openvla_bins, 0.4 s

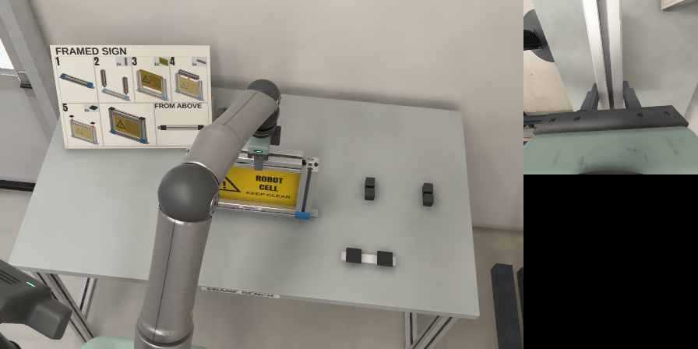R -5 -41 1482, -3 54 84, 10 -84 54, 40. Camera 1475, 2 -54 -84

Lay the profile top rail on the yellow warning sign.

128 132 134 128 128 128 69
